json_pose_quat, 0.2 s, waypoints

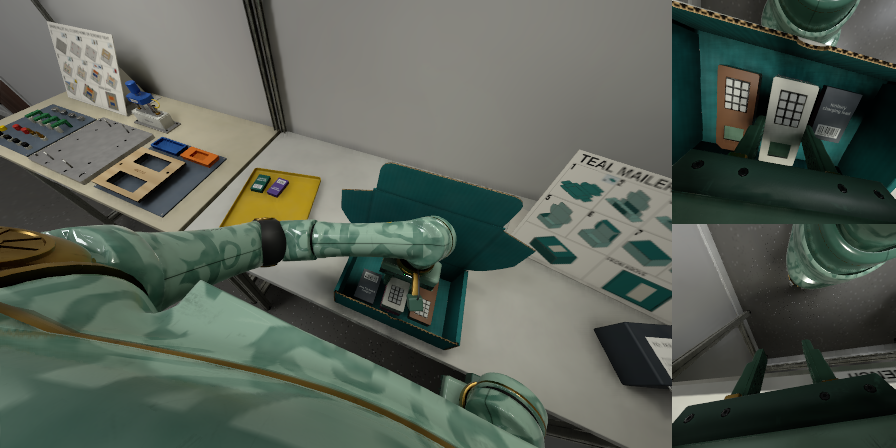R 183 -213 852, 9 -14 -99, 2 99 -14, 50. L 351 -30 904, 1 0 -100, -1 100 0, 49. Base. Head 24 55. Camera 106 29 1444, 52 23 -82, 40 -91 0
{"right": {"position": [0.183, -0.213, 0.852], "rotation": [0.045, 0.006, 0.997, -0.069], "gripper": 0.050}, "left": {"position": [0.351, -0.030, 0.904], "rotation": [0.003, -0.005, 1.000, -0.001], "gripper": 0.049}, "base": [0.000, 0.000, 0.000], "head": [0.416, 0.961]}

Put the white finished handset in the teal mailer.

{"right": {"position": [0.184, -0.213, 0.852]}, "left": {"position": [0.352, -0.029, 0.914], "rotation": [0.003, -0.006, 1.000, -0.001], "gripper": 0.065}, "head": [0.414, 0.961]}
